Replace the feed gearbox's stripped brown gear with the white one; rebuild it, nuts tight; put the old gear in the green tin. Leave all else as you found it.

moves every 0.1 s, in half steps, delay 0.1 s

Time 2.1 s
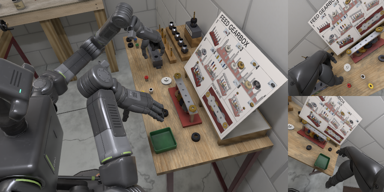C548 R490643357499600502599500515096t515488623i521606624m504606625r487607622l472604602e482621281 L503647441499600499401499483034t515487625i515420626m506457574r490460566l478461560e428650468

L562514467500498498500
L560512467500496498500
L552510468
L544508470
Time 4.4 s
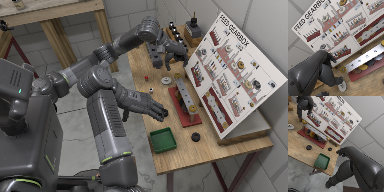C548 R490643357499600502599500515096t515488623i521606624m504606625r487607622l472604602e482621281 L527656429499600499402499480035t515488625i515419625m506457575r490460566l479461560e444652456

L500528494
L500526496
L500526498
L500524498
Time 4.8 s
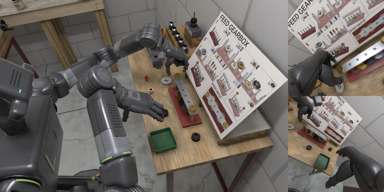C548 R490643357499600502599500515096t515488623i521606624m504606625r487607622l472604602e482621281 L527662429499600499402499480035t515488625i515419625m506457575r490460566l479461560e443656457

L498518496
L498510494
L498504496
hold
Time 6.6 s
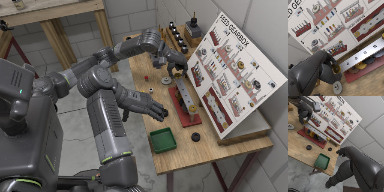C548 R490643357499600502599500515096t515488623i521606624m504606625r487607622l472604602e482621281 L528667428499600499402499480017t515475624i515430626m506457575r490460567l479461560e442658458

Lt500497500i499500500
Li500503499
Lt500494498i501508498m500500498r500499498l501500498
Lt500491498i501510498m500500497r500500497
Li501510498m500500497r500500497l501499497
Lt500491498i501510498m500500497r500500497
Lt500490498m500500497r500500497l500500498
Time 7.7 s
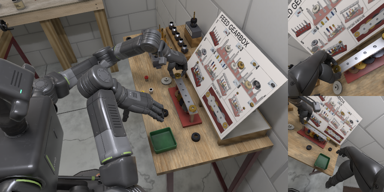C548 R490643357499600502599500515096t515488623i521606624m504606625r487607622l472604602e482621281 L528667428499600499402499480012t515472624i515433625m507457567r490460560l479460554e442658458

hold
Lm500499498r500499499l500499498
hold
hold
Lm500499500r499499499
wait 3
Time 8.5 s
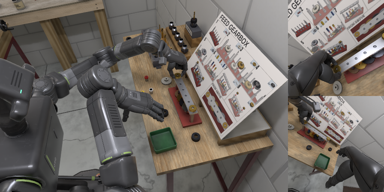C548 R490643357499600502599500515096t515488623i521606624m504606625r487607622l472604602e482621281 L528668428499600499402499480013t516472624i515433625m507455563r490457556l478458551e442658458

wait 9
L500496498500494500500
L500496498500480500500
L498496498502472500500
L498496496502468498500
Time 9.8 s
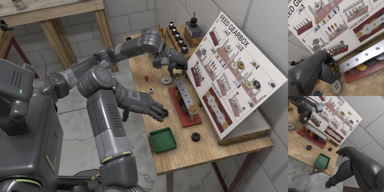C548 R490643357499600502599500515096t515488623i521606624m504606625r487607622l472604602e482621281 L528667429499600499404499471013t515472624i515434625m507455563r490457556l478458551e442657457

L498496496500468500500
L498496498500468500500
L498496498500470500500
L496496498500470500500
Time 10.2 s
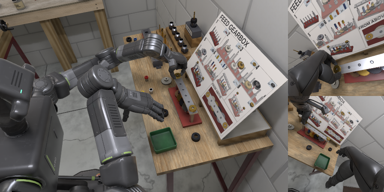C548 R490643357499600502599501515096t515488623i521606624m504606625r487607622l472604602e482621281 L529667429500600499412499452013t515472624i515434625m507455563r490457556l478458551e445657454

L498496498502468500500
L498496498502468500500
L498496496500470500500
L498498498500470500500
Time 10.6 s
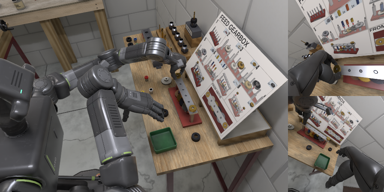C548 R490643357499600502599500515096t515488623i521606624m504606625r487607622l472604602e482621281 L529667429500600499427500431013t515472624i515433625m507455563r490457556l478458551e449656451

L498496498500470500500
L498496496500472500500
L496496496500472500500
L498496498502474500500
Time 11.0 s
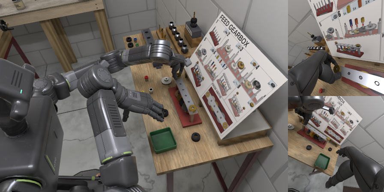C548 R490643357499600502599500515096t515488623i521606624m504606625r487607622l472604602e482621281 L529667430501600498444499417013t515471624i515433625m507455563r490457556l478458551e452656447

L500496498502474502500
L498496498500474500500
L498496498500472500500
L498496498500478500500
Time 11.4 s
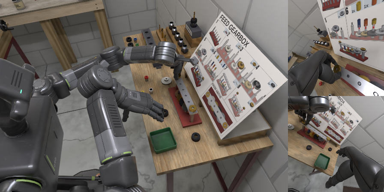C548 R490643357499600502599500515096t515488623i521606624m504606625r487607622l472604602e482621281 L529667430501600499459500409012t515471624i515433625m507455563r490457556l478458551e454649445

hold
hold
hold
L498498498500492500500
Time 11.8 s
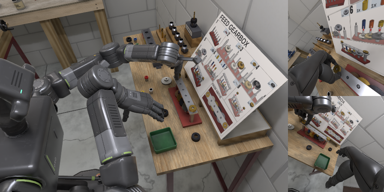C548 R490643357499600502599501515096t515488623i521606624m504606625r487607622l472604602e482621281 L529667431501600499468500405012t515471624i515433625m507455563r490457556l478458551e454644445

L498498498500478500500
L498496498500470500500
L498496498500468500500
L498496498500466500500
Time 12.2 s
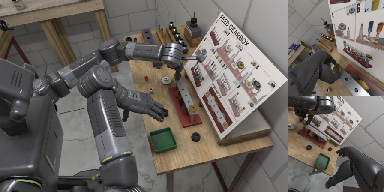C548 R490643357499600502599500515096t515488623i521606624m504606625r487607622l472604602e482621281 L529667431501600499484499401012t515471624i515433625m507455563r490457556l478458551e455639443

L498496498500466500500
L498496498500464500500
L498496498500460500500
L498496498500458500500
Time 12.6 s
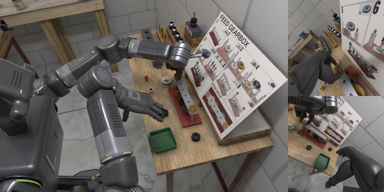C548 R490643357499600502599500515096t515488623i521606624m504606625r487607622l472604602e482621281 L529667432501600499510499401012t515471624i515433625m507455563r490457556l478458551e457631437

L498496498500458500500
L498496498500466500500
hold
L498496496500496500500
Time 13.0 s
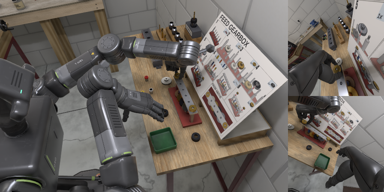C548 R490643357499600502599501515096t515488623i521606624m504606625r487607622l472604602e482621281 L529667432501600500536499407012t515471624i515433625m507455563r490457556l478458551e460625428

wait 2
L498498498t501495499i501506499
Lt500499500i500501500
Lt500501500i500499500
Lt500502500i500499500
Lt500502500i500498500
Lt500503500i500498500
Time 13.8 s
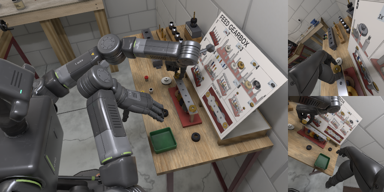C548 R490643357499600502599500515096t515488623i521606624m504606625r487607622l472604602e482621281 L529667432501600500536499407015t515473624i515431625m507455563r490457556l478458551e461624427

Li500498500
Lt500503500m500501503r500501502l500501502
Lm500500506r500501504l500501503
Lt500502500m500500506r501503505l501502506
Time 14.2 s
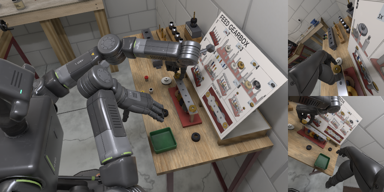C548 R490643357499600502599501515096t515488623i521606624m504606625r487607622l472604602e482621281 L529667432501600500536499407019t515476624i515429625m507455565r490458557l478459552e461624427

Lm500500506r500501506l500500504
Lm500500502l500500502
Lm500500502r500499503l500500502
Lm500500502r500500502
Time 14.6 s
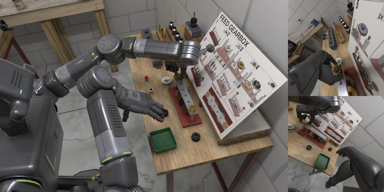C548 R490643357499600502599500515096t515488623i521606624m504606625r487607622l472604602e482621281 L529667432501600500536499407021t514478624i515428625m507455571r490460564l478460557e461624427

Lr500500502
Ll501500501
Lm500500501
Ll500500501
Lm500501501l500501501
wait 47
L496498498500484500500e508488471
L496498498500468500500e514484447
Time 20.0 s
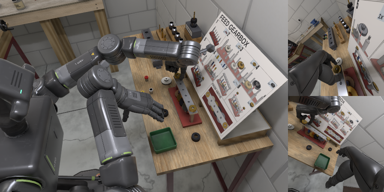C548 R490643357499600502599501515096t515488623i521606624m504606625r487607622l472604602e482621281 L529668432501600499538499407020t514478624i515428625m507457574r490460566l479461559e461624427

L498494496500462500500e520492430
L498500498500464500500e520506430
L498498498500466498500e519512432
L494494498502472496500e512510449
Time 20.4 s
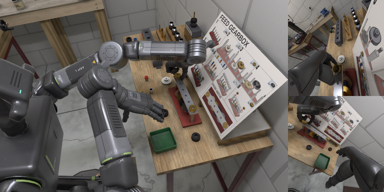C548 R490643357499600502599501515096t515488623i521606624m504606625r487607622l472604602e482621281 L528668433501600500561499421020t514478624i515428625m507457574r490460566l479461559e464622415

Le508508475
L494496500500496500500
hold
L496498500
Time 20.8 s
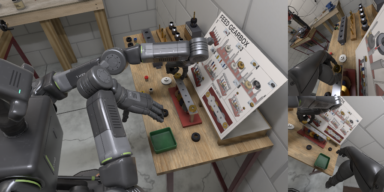C548 R490643357499600502599501515096t515488623i521606624m504606625r487607622l472604602e482621281 L528668432502600500568499427020t514478624i515428625m507457574r490460566l479461559e466624408

hold
hold
Lt500497501i500505500
Lt500496501
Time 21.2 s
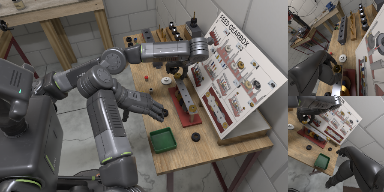C548 R490643357499600502599500515096t515488623i521606624m504606625r487607622l472604602e482621281 L528668432502600500568499427020t514478624i515429625m507457574r490460566l479461559e466623408

Lt500496500i500506500
Lt500494500i500501500
Lt500494500
Lt500499499i500504499
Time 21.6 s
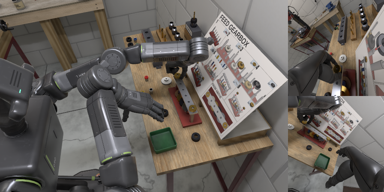C548 R490643357499600502599500515096t515488623i521606624m504606625r487607622l472604602e482621281 L528668433502600500568499427014t515473625i515431626m507457574r490460566l479461559e466623409

Lt501495498i501509498r500500499l500500499
Lt501491497i502513497m500500497r500500497l501500497
Lt501489497i502514496
Lm500500497r500500497l501499497
Li502513497m500500497r500500497
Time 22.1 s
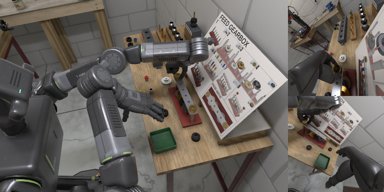C548 R490643357499600502599500515096t515488623i521606624m504606625r487607622l472604602e482621281 L527668433502600500568499427012t515472624i515433625m507457571r490460563l479461557e466623409

Lm500500497r500500497l500500498
Lm500500497r500500497l500500498
hold
Lm500500497r500499497l500499498
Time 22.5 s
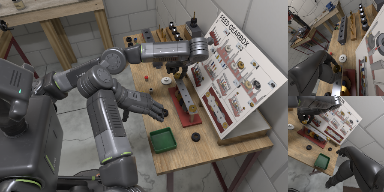C548 R490643357499600502599500515096t515488623i521606624m504606625r487607622l472604602e482621281 L527668433502600500568499427012t515472624i515433626m507457568r490460560l479460554e466623409

hold
Lm500500497r500499498l500499498
hold
hold
Lm500499499r500499499l500499499
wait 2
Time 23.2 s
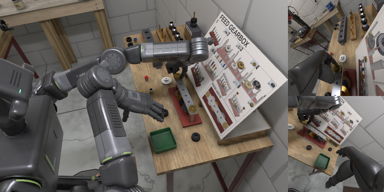C548 R490643357499600502599500515096t515488623i521606624m504606625r487607622l472604602e482621281 L527668433502600500568499427012t515472624i515433626m507456563r490458556l478458551e466623408

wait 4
L496498498500498498500
hold
hold
hold
